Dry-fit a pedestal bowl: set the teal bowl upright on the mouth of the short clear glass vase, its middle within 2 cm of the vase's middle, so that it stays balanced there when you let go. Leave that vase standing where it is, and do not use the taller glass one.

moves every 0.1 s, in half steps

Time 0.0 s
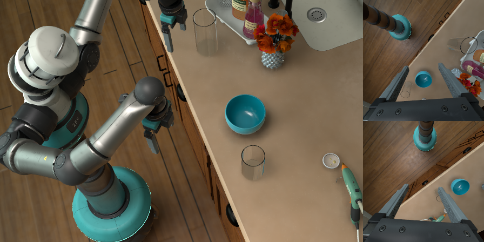C560 R451804407500600500544500590080e400774375 L459814498500600499544501590080e413776543

L500500500500500500460
L508510497498498499500
L522526493497492495500
L539544489494486492500
L552556487492484491500
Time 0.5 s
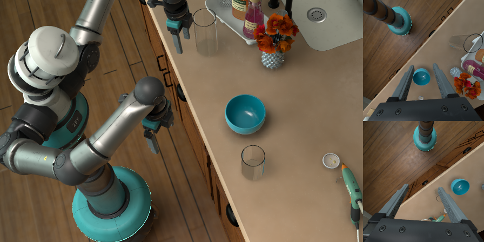C560 R451804407500600500544500590080e400774375 L465821497504600496537502593045e415778543

L560566486491480489500
L566572483491478486500
L566576483491478486500
L566576483491478486500
L568578483489478485500
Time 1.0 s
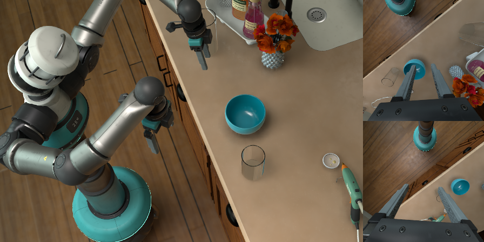C560 R451804407500600500544500590080e400774375 L483841492516598490519507598040e421783542

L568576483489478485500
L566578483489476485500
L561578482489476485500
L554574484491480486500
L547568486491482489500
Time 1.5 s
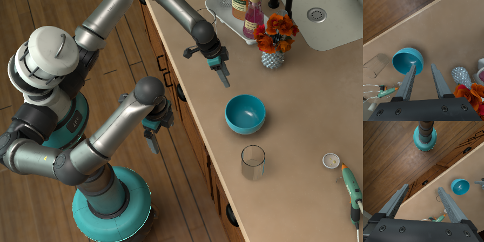C560 R451804407500600500544500590080e400774375 L498862488530594486500514599040e430786537

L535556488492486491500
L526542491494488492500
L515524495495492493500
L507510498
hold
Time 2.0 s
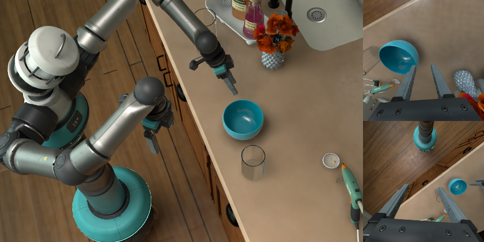C560 R451804407500600500544500590080e400774375 L503870486536592485493519598040e434788533

hold
hold
L498498496
L490498481
L483498461
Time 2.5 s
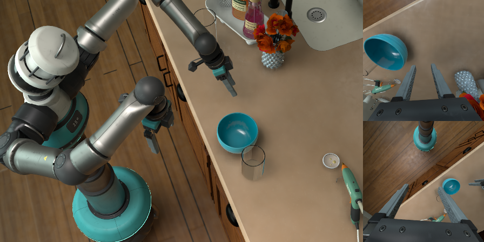C560 R451804407500600500544500590080e400774375 L502870483536592485493519598040e435787533

L477498448
L475496443
L477496450
L482498463
L492500479
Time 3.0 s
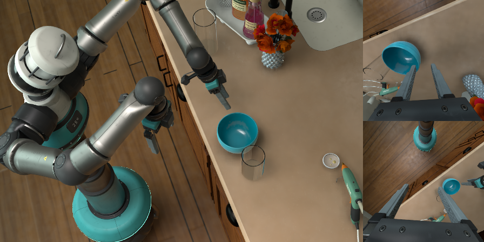C560 R451804407500600500544500590080e400774375 L496869471536592485493519598040e438782526

hold
hold
hold
L505516494
L511532488
L515548483
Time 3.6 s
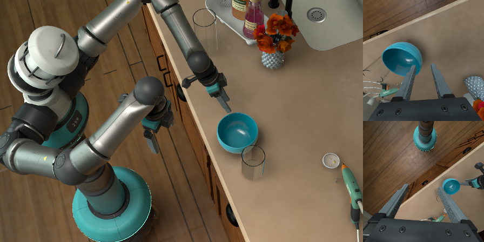C560 R451804407500600500544500590080e400774375 L497873469536592485493519598040e440783523

L519556482
L519560485
L521556489
L519550490
L517540493
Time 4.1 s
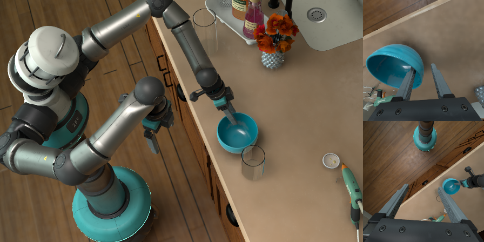C560 R451804407500600500544500590080e400774375 L502888466535592485493519598040e448789513

L511528496
L507520498
L504510498
hold
hold
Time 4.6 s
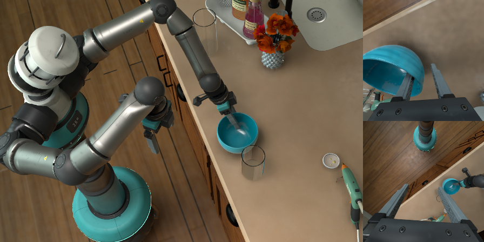C560 R451804407500600500544500590080e400774375 L504892465536592485493519598040e450792510

hold
L500500500500500500460
hold
hold
hold
hold
